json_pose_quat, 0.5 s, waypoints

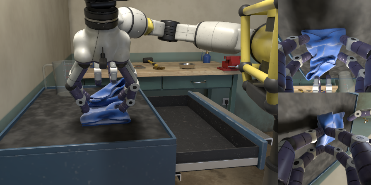R 685 21 1054, -22 66 -72, -23 68 70, 1, tips 30 -14 234, 29 13 234, -29 11 232, -29 -10 233. L 630 227 1032, 11 -33 -94, 96 29 1, 85, tips 30 55 235, 29 -55 235, -29 -55 235, -29 55 235. Camera 404 945 1242, 16 -96 -24, -99 -16 0
{"right": {"position": [0.685, 0.021, 1.054], "rotation": [0.060, 0.150, -0.915, -0.371], "gripper": 0.001, "thumb": [0.030, -0.014, 0.234], "index": [0.029, 0.013, 0.234], "middle": [-0.029, 0.011, 0.232], "ring": [-0.029, -0.010, 0.233]}, "left": {"position": [0.630, 0.227, 1.032], "rotation": [0.144, 0.587, 0.790, -0.104], "gripper": 0.085, "thumb": [0.030, 0.055, 0.235], "index": [0.029, -0.055, 0.235], "middle": [-0.029, -0.055, 0.235], "ring": [-0.029, 0.055, 0.235]}}

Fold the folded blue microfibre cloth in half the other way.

{"right": {"position": [0.686, 0.014, 1.046], "rotation": [0.064, 0.147, -0.912, -0.377], "gripper": 0.000, "thumb": [0.030, -0.005, 0.230], "index": [0.029, -0.002, 0.228], "middle": [-0.029, -0.001, 0.227], "ring": [-0.029, 0.002, 0.228]}, "left": {"position": [0.630, 0.215, 1.001], "rotation": [0.156, 0.556, 0.809, -0.110]}}
